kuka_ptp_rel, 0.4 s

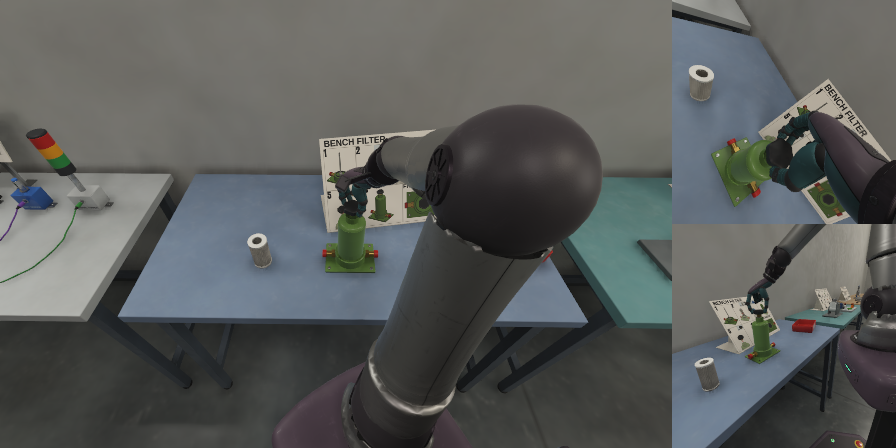R joints 58 12 28 111 29 30 -57, 475 -179 224, 0 -1 -100, 100 5 -1, 41, tips 15 19 124, 25 75 126, 6 75 125, -10 42 56, -22 42 51. Torso joints 717. Base. Camera 12 116 742, 60 -32 -73, -47 -88 0

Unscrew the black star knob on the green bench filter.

PTP_REL {A1 1.76, A2 14.91, A3 5.05, A4 -17.45, A5 -9.79, A6 29.41, A7 -30.83}
GRIP(26.4)
